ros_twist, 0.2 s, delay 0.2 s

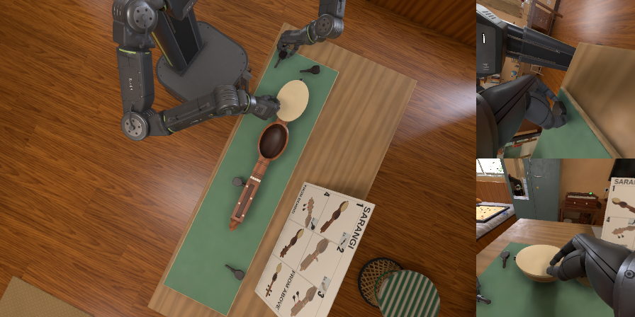R 500 -129 132, 0 62 -79, 100 0 0, 0, tips 13 31 105, 14 46 105, 5 37 62, -8 34 55, -18 33 50. L 419 70 23, 3 -46 -89, 100 7 0, 17, tips 12 -18 105, 12 -59 105, 5 -37 63, -8 -33 55, -18 -33 50. Base. Camera 579 -414 1095, -6 6 -100, 81 59 -1

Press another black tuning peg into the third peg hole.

right_twist: {linear: {x: 0.000, y: 0.000, z: 0.000}, angular: {x: 0.00, y: 0.00, z: 0.00}}
right_gripper: {position: 0.000}
right_thumb: {thumb_x: 0.000, thumb_y: 0.000, thumb_z: 0.000}
right_index: {index_x: 0.000, index_y: 0.000, index_z: 0.000}
right_middle: {middle_x: 0.000, middle_y: 0.000, middle_z: 0.000}
right_ring: {ring_x: 0.000, ring_y: 0.000, ring_z: 0.000}
right_little: {little_x: 0.000, little_y: 0.000, little_z: 0.000}
left_twist: {linear: {x: 0.000, y: 0.000, z: 0.000}, angular: {x: 0.00, y: 0.00, z: 0.00}}
left_gripper: {position: 0.000}
left_thumb: {thumb_x: -0.003, thumb_y: -0.002, thumb_z: 0.003}
left_index: {index_x: 0.002, index_y: 0.008, index_z: -0.001}
left_middle: {middle_x: 0.000, middle_y: 0.000, middle_z: -0.007}
left_ring: {ring_x: -0.001, ring_y: 0.000, ring_z: -0.006}
left_little: {little_x: 0.005, little_y: 0.000, little_z: 0.000}
cmd_vel: {linear: {x: 0.000, y: 0.000}, angular: {z: 0.00}}
